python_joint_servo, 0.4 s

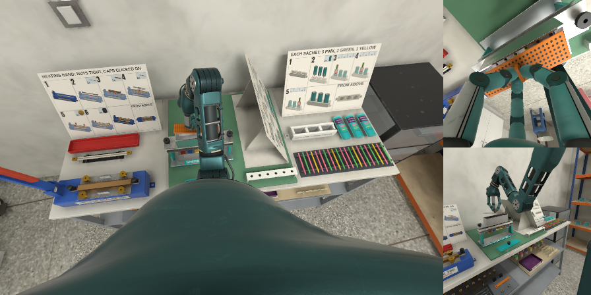R joints 2 27 112 24 -106 164, 509 36 236, -8 7 -99, -87 -49 3, 3, tips 0 -7 151, 11 7 153, -7 4 151. Torso joints 748. Base. Head -7 62. Camera 94 -8 823, 47 -6 -88, -12 -99 0
arm.servo_j([0.038, 0.471, 1.952, 0.413, -1.843, 2.863])
arm.gripper.move(0.003)
arm.move_thumb(0.000, -0.007, 0.151)
arm.move_index(0.011, 0.007, 0.153)
arm.move_middle(-0.007, 0.004, 0.151)
torso.move(0.748)
base.move(0.000, 0.000, 0.000)
head.move(-0.121, 1.082)

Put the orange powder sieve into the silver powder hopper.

arm.servo_j([0.041, 0.428, 1.997, 0.435, -1.814, 2.826])
arm.gripper.move(0.000)
arm.move_thumb(0.002, 0.002, 0.146)
arm.move_index(-0.009, -0.007, 0.138)
arm.move_middle(0.003, 0.005, 0.147)
